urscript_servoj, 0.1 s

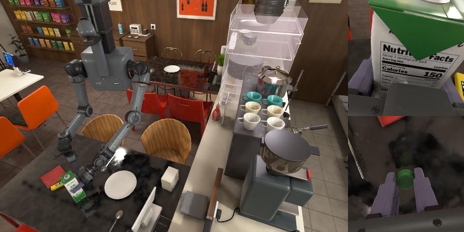R joints 6 -1 4 86 -31 -92 -105, 461 -227 47, 0 0 -100, -74 -68 0, 26. L joints 36 -4 -55 39 3 7 30, 676 -112 129, 75 -61 -26, -63 -78 0, 72. Torso joints 514. Base. Camera 1261 613 1212, -77 -10 -63, -10 99 -3
servoj([0.1092, -0.0096, 0.0639, 1.4998, -0.5486, -1.6091, -1.8293]) # right
rq_move(185) # right
servoj([0.6325, -0.0638, -0.9637, 0.6827, 0.0498, 0.1273, 0.5182]) # left
rq_move(60) # left
set_torso([0.514])
set_base([0.000, 0.000, 0.0000])

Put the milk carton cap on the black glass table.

servoj([0.0976, 0.0163, 0.0303, 1.4609, -0.5276, -1.5521, -1.7930]) # right
rq_move(211) # right
servoj([0.6317, -0.0643, -0.9636, 0.6825, 0.0506, 0.1285, 0.5182]) # left
rq_move(75) # left
